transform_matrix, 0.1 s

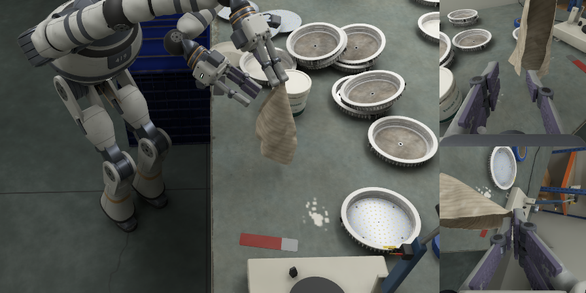R 667 32 1035, 80 -17 -57, 56 -12 82, 1. L 566 53 918, 90 21 -38, 22 -97 0, 39. Camera 1235 -724 1761, -50 50 -71, 72 70 -2
right matrix: 0.210 0.560 0.802 0.667 0.978 -0.121 -0.171 0.032 0.001 0.820 -0.573 1.035; gripper: 0.001
left matrix: 0.367 0.223 0.903 0.566 0.085 -0.975 0.207 0.053 0.926 0.001 -0.377 0.918; gripper: 0.039

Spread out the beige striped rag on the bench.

right matrix: 0.209 0.559 0.802 0.667 0.978 -0.121 -0.171 0.032 0.001 0.820 -0.572 1.035; gripper: 0.000
left matrix: 0.352 0.315 0.881 0.581 0.119 -0.949 0.292 0.046 0.929 0.002 -0.371 0.908; gripper: 0.034
